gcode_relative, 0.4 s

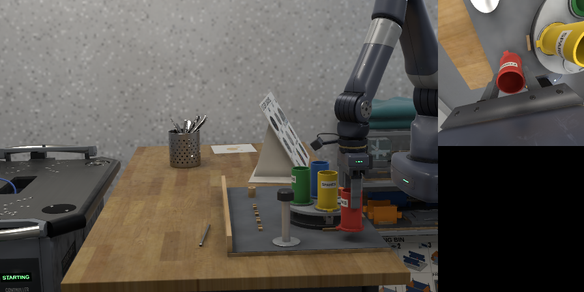R 357 227 108, 0 0 -100, 1 -100 0, 49. Base. Camera 752 1704 534, -5 -98 -19, -100 6 -3

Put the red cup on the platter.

G91 G1 X-3.4 Y-0.2 Z17.9 A0.0 B0.0 C15.9 S43.6
